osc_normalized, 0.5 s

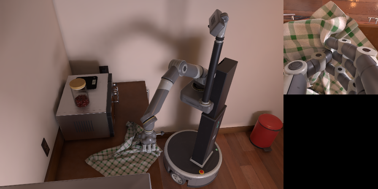R 70 674 957, 0 0 -100, -71 71 0, 0, tips 0 -10 177, 30 0 176, 0 13 180, -30 -2 176. Camera -479 1373 2166, 50 -58 -64, -77 -64 -1

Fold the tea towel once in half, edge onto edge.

[0.000, -0.028, 0.094, -0.019, -0.010, -0.007, 1.00, 0.000, 0.000, 0.000, 0.000, 0.000, 0.000, 0.000, 0.000, 0.000, 0.000, 0.000, 0.000]
